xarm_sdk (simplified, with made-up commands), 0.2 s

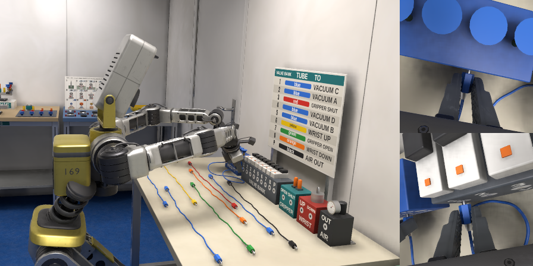R 603 165 57, 46 37 -81, 3 -91 -40, 15. L 607 286 57, 36 0 -93, 0 -100 0, 15. Base. Camera -87 -1348 521, 31 93 -19, 95 -31 6
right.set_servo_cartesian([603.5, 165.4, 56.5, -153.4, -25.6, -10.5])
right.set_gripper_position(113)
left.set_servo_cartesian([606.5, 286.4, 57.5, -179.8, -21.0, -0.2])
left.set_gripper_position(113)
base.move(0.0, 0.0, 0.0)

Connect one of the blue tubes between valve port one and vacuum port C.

right.set_servo_cartesian([614.4, 165.7, 56.4, -153.0, -26.5, -10.8])
right.set_gripper_position(62)
left.set_servo_cartesian([616.3, 286.9, 58.4, -179.7, -21.8, -0.2])
left.set_gripper_position(60)
base.move(-0.1, 0.0, 0.0)
